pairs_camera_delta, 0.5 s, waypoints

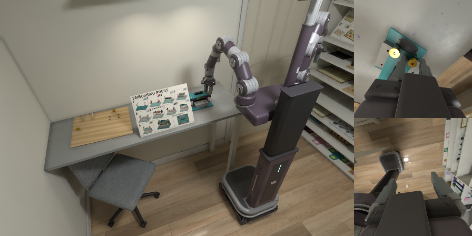R 982 -410 1587, 6 76 65, 94 -26 22, 94. L 255 -213 1740, 6 76 64, 66 46 -60, 38. Base. Camera 1094, -5 -76 -65

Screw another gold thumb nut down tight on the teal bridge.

R: position x=+0 y=+0 z=+0 rotation rx=-0.1 ry=-0.2 rz=+0.3 | L: position x=-1 y=-1 z=+0 rotation rx=-1.8 ry=-26.6 rz=-22.4 | base forward=+0 left=+0 turn_left=+0.0
